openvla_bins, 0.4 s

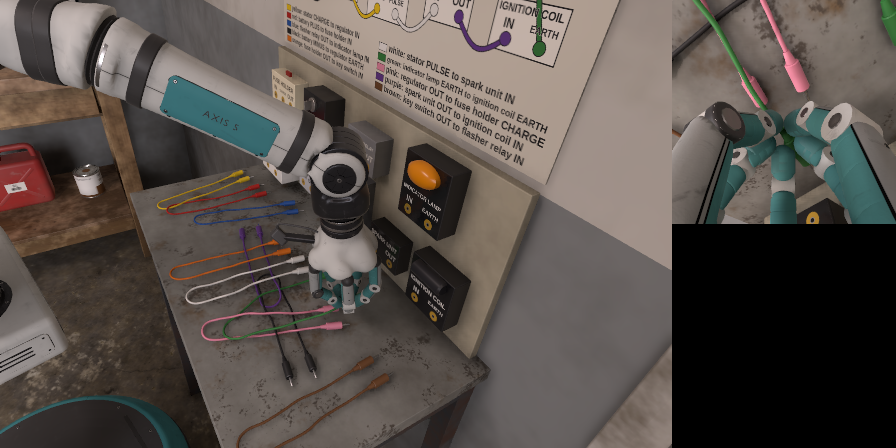R 17 118 679, 6 77 63, 92 -29 27, 15, tips 0 -15 147, 14 -5 146, 10 12 147, -10 12 147, -13 -4 146. Base. Camera 553, 5 -80 -59

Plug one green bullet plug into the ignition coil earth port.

147 141 111 138 140 110 0 128 128 128 128 128 128 127 128 127 129 127 127 128 128 128 128 128 128
